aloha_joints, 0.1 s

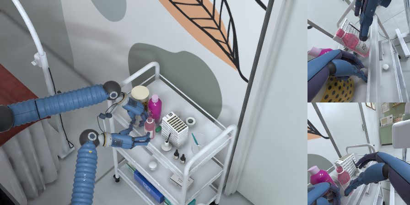R joints 22 -2 -39 85 -56 -79 141, 805 18 837, 88 9 -47, 15 -99 9, 78, tips 15 -6 142, 24 88 142, 7 88 142, -9 32 70. L joints 45 19 -45 64 60 -55 -35, 877 110 739, 6 0 -100, -57 82 -3, 25, tips 15 -23 145, 24 -63 142, 7 -63 142, -9 -32 64. Torso joints 480. Camera -32 -867 2623, 44 42 -79, 70 -72 1
[0.777, 0.338, -0.789, 1.120, 1.046, -0.961, -0.612, 0.22, 0.015, -0.023, 0.145, 0.024, -0.063, 0.142, 0.007, -0.063, 0.142, -0.009, -0.032, 0.064, 0.376, -0.028, -0.687, 1.487, -0.969, -1.384, 2.457, 0.67, 0.015, -0.006, 0.142, 0.024, 0.088, 0.142, 0.007, 0.088, 0.142, -0.009, 0.032, 0.070, 0.480]

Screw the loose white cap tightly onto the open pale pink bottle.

[0.780, 0.344, -0.787, 1.136, 1.044, -0.972, -0.601, 0.09, 0.016, -0.036, 0.145, 0.023, -0.055, 0.140, 0.006, -0.056, 0.140, -0.009, -0.033, 0.061, 0.376, -0.028, -0.687, 1.487, -0.969, -1.384, 2.457, 0.68, 0.015, -0.006, 0.142, 0.024, 0.088, 0.142, 0.007, 0.088, 0.142, -0.009, 0.031, 0.070, 0.480]
